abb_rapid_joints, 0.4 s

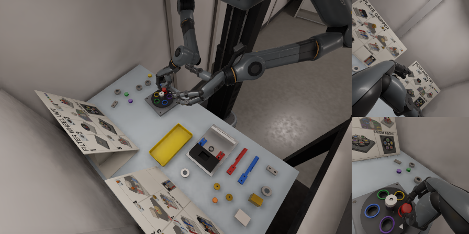R joints -5 15 -56 93 -35 -82 128, 404 -70 942, 24 19 -95, 50 -86 -5, 11, tips 17 26 123, 25 63 125, 6 45 66, -13 42 59. L joints -28 49 -18 131 -1 -9 135, 470 181 1231, 44 -89 -9, -84 -45 29, 96, tips 17 13 122, 29 -106 123, 6 -107 125, -18 -107 121. Torso joints 930. Camera 718 485 1643, -29 -44 -85, -77 64 -6
T_ROB_R: MoveAbsJ [-5.4,14.6,-56.3,93.4,-34.6,-81.7,128.1], vmax, fine, tool0;
T_ROB_R: g_MoveTo 11.3;
T_ROB_R: Set_thumb [17.2,25.9,123.1];
T_ROB_R: Set_index [24.9,62.5,124.7];
T_ROB_R: Set_middle [5.6,44.8,65.9];
T_ROB_R: Set_ring [-13.4,42.1,58.7];
T_ROB_L: MoveAbsJ [-27.7,49.2,-17.9,130.9,-1.4,-9.4,135.1], vmax, fine, tool0;
T_ROB_L: g_MoveTo 96.0;
T_ROB_L: Set_thumb [16.8,12.6,122.0];
T_ROB_L: Set_index [29.1,-106.0,123.5];
T_ROB_L: Set_middle [5.6,-106.9,124.6];
T_ROB_L: Set_ring [-18.0,-107.0,121.0];
Set_torso [930.4];

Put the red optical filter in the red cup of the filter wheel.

T_ROB_R: MoveAbsJ [-4.9,14.0,-56.4,91.3,-34.7,-80.6,129.0], vmax, fine, tool0;
T_ROB_R: g_MoveTo 0.0;
T_ROB_R: Set_thumb [18.3,30.0,122.1];
T_ROB_R: Set_index [24.9,58.4,123.5];
T_ROB_R: Set_middle [5.6,44.7,65.3];
T_ROB_R: Set_ring [-13.5,42.1,58.9];
T_ROB_L: MoveAbsJ [-27.7,49.3,-17.9,130.9,-1.3,-9.4,135.1], vmax, fine, tool0;
